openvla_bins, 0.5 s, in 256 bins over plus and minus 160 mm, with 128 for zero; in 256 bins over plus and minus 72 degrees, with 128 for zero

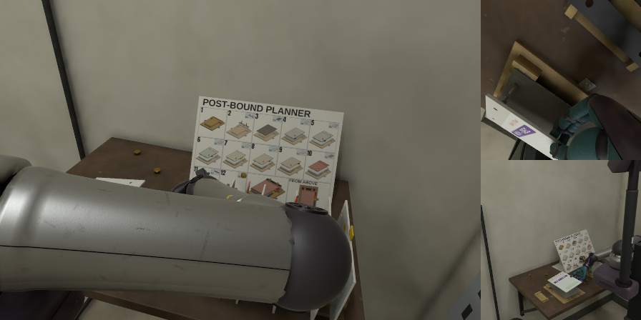R -284 112 719, -97 -23 13, -13 85 51, 0, tips 15 40 124, 24 54 125, 7 54 125, -10 43 56, -22 41 51. Base. Camera 592, 7 -84 -53

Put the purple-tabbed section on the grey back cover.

128 131 131 128 128 128 0 129 129 128 128 128 128 128 128 128 128 128 128 128 128 128 128 128 128
